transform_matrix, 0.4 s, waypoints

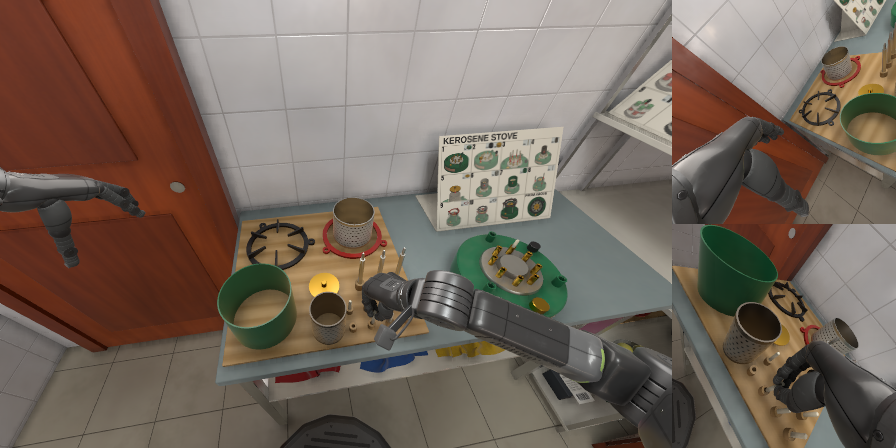R 345 -56 84, 0 0 -100, 75 67 0, 0, tips 15 38 124, 23 52 125, 6 51 125, -10 40 65, -21 39 58. L 332 417 313, 1 0 -100, -97 26 -1, 96, tips 15 12 123, 21 -106 124, 4 -106 125, -13 -107 122, -28 -104 102. Base. Head 5 45. Camera 71 9 632, 70 6 -71, 9 -100 0
right matrix: -0.665 0.747 0.002 0.345 0.747 0.665 0.001 -0.056 -0.001 0.002 -1.000 0.084; gripper: 0.000; thumb: 0.015 0.038 0.124; index: 0.023 0.052 0.125; middle: 0.006 0.051 0.125; ring: -0.010 0.040 0.065; little: -0.021 0.039 0.058
left matrix: -0.258 -0.966 0.006 0.332 -0.966 0.258 0.000 0.417 -0.002 -0.006 -1.000 0.313; gripper: 0.096; thumb: 0.015 0.012 0.123; index: 0.021 -0.106 0.124; middle: 0.004 -0.106 0.125; ring: -0.013 -0.107 0.122; little: -0.028 -0.104 0.102
base: 0.000 0.000 0.000
head: 0.087 0.787

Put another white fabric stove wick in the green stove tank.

right matrix: -0.534 0.845 -0.003 0.371 0.845 0.534 -0.001 -0.111 0.001 -0.003 -1.000 0.131; thumb: 0.016 0.045 0.122; index: 0.023 0.048 0.125; middle: 0.006 0.048 0.124; ring: -0.010 0.040 0.060; little: -0.021 0.039 0.055
left matrix: -0.257 -0.966 0.006 0.332 -0.966 0.257 0.000 0.417 -0.001 -0.005 -1.000 0.313
